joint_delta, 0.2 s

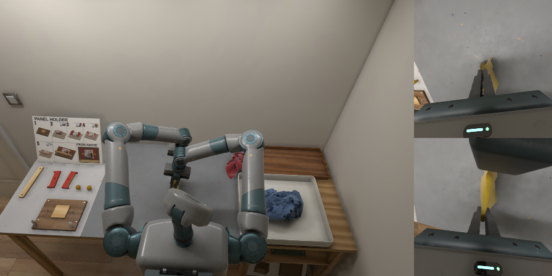R joints 110 7 -107 108 -77 59 -83, 483 118 143, 1 21 -98, 0 -98 -21, 12. L joints 116 16 -124 96 -70 75 68, 613 119 144, 0 21 -98, 0 -98 -21, 3. Torso joints 653. Base. Camera -355 -85 1349, 71 2 -70, 5 -100 2

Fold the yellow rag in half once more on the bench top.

R478533511528458440514495 L506462476485495545510497 B500500500
